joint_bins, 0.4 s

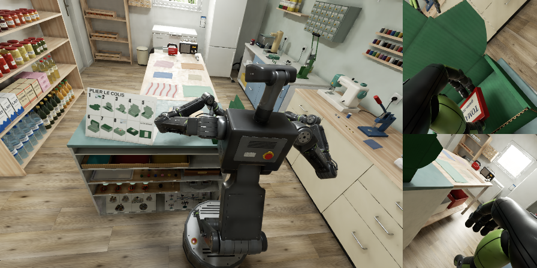R joints -17 47 37 127 83 -64 -21, 391 -343 1013, 36 21 -91, 78 45 42, 47, tips 15 16 125, 21 77 125, 4 78 125, -12 78 121, -28 80 109. L joints 51 44 -50 124 81 -75 -25, 370 74 976, 13 -3 -99, 1 100 -3, 45, tips 15 -17 124, 24 -79 126, 7 -76 125, -10 -43 56, -22 -42 50. Torso joints 443. Base. Camera -618 347 1701, 77 -12 -63, -6 -99 12

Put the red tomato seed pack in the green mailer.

128 128 128 128 128 128 128 125 128 128 128 128 128 128 128 128 128 128 128 128 128 128 128 114 120 115 135 95 138 147 81 129 128 128 127 128 128 128 128 128 128 128 128 128 128 128 128 128 128 128
